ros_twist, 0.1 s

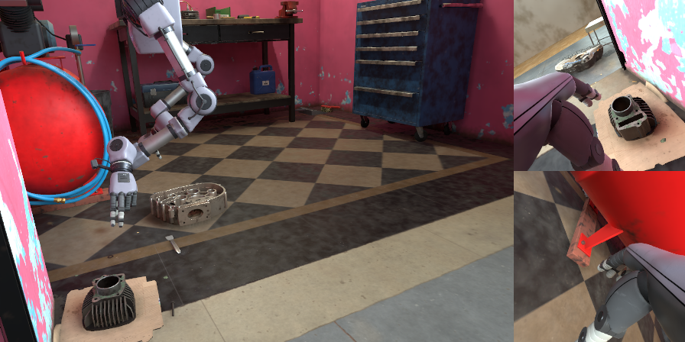R 76 -307 196, -1 -37 -93, 99 -16 5, 96, tips 15 -12 123, 26 105 124, 5 106 125, -16 106 122, -40 102 103. L 213 430 225, 17 14 -97, 7 -99 -13, 96, tips 15 12 123, 26 -106 124, 5 -106 125, -11 -40 66, -27 -38 59. Base. Camera 131 1546 703, -30 -90 -32, -94 33 -4

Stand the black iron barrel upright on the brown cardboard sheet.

right_twist: {linear: {x: 0.000, y: 0.000, z: 0.000}, angular: {x: 0.00, y: 0.00, z: 0.00}}
right_gripper: {position: 0.096}
right_thumb: {thumb_x: 0.000, thumb_y: 0.000, thumb_z: 0.000}
right_index: {index_x: 0.000, index_y: 0.000, index_z: 0.000}
right_middle: {middle_x: 0.000, middle_y: 0.000, middle_z: 0.000}
right_ring: {ring_x: 0.000, ring_y: 0.000, ring_z: 0.000}
right_little: {little_x: 0.000, little_y: 0.000, little_z: 0.000}
left_twist: {linear: {x: -0.034, y: -0.075, z: -0.006}, angular: {x: 0.00, y: 0.00, z: 0.00}}
left_gripper: {position: 0.096}
left_thumb: {thumb_x: 0.000, thumb_y: 0.000, thumb_z: 0.000}
left_index: {index_x: 0.000, index_y: 0.000, index_z: 0.000}
left_middle: {middle_x: 0.000, middle_y: 0.000, middle_z: 0.000}
left_ring: {ring_x: 0.000, ring_y: 0.000, ring_z: 0.000}
left_little: {little_x: 0.000, little_y: 0.000, little_z: 0.000}
cmd_vel: {linear: {x: 0.000, y: 0.000}, angular: {z: 0.00}}
